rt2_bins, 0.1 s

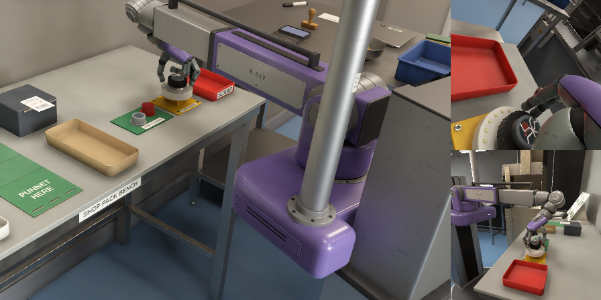R 672 -49 78, 0 0 -100, -61 -79 0, 68, tips 15 6 122, 24 89 123, 6 89 123, -9 31 78, -18 32 70. Base. Camera -554 883 776, 63 -59 -51, -63 -77 12

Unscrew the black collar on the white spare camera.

0 128 128 128 128 128 128 83 128 130 128 128 125 128 128 126 128 128 128 128 128 128 128 128 128 128
